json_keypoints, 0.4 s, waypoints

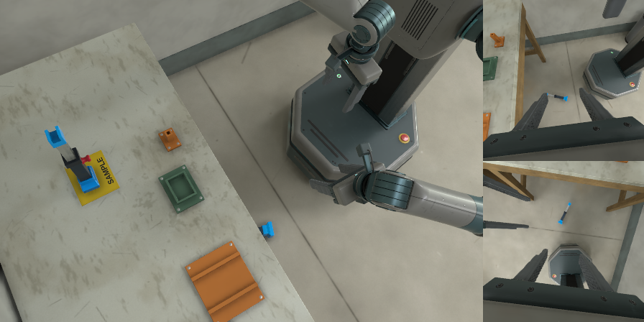R 457 67 985, 1 0 -100, -18 -98 0, 80. L 580 199 874, -9 -50 -86, -98 18 0, 80. Base. Camera 1059 330 1914, -29 -27 -92, -77 64 6
{"right": {"points": [456.5, 67.1, 1104.8, 466.1, 116.4, 985.0, 448.4, 18.3, 984.7]}, "left": {"points": [591.6, 258.9, 977.0, 530.9, 207.4, 874.1, 629.7, 189.7, 873.7]}, "base": [0.0, 0.0, 0.000]}

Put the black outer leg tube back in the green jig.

{"right": {"points": [456.1, 66.6, 1003.9, 465.8, 115.9, 884.0, 448.0, 17.8, 883.7]}, "left": {"points": [590.8, 257.9, 875.7, 530.1, 206.4, 772.8, 628.9, 188.7, 772.4]}}
